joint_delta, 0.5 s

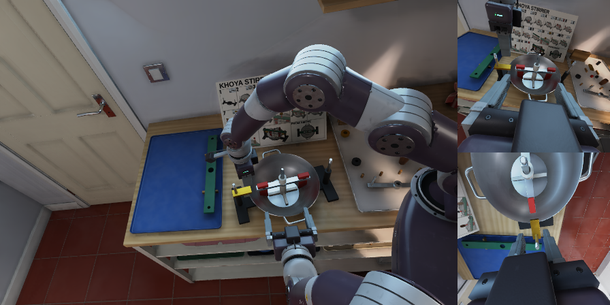R joints 7 63 -12 94 0 34 144, 531 -251 193, 1 0 -100, -48 88 -1, 38. L joints -26 13 86 68 -50 -58 11, 381 -130 228, 29 -87 -40, -95 -32 0, 94. Torso joints 913. Base. Camera 338 150 937, 30 -52 -80, -95 -27 -18

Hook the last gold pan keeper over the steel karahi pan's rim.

R592367537676500424306500 L500500499500500501501500 B500500500
